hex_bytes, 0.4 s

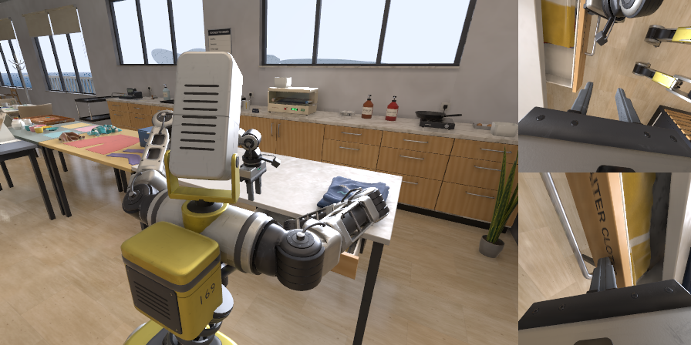R 181 684 876, 31 79 53, 39 -62 68, 0. L -14 432 866, 6 100 7, -50 9 -86, 42. Base. Camera 1448, 0 37 93, 100 -1 0

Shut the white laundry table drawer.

8059038E27C980B7FAFFF8008008008008008009EF800800800
